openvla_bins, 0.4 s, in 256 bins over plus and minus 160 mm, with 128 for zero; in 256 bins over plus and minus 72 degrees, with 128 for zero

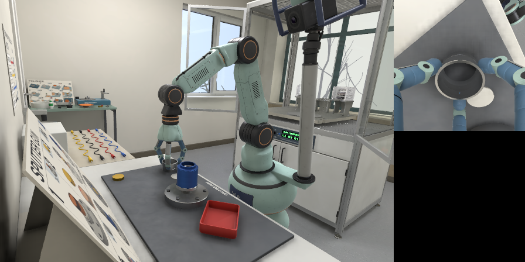R -102 118 858, -5 97 24, 86 16 -48, 51, tips 0 -33 146, 29 17 146, -29 17 146. Base. Camera 351, 5 -97 -23

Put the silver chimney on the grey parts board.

127 128 128 128 128 128 69 128 116 132 143 137 134 113 137 134 128 128 128
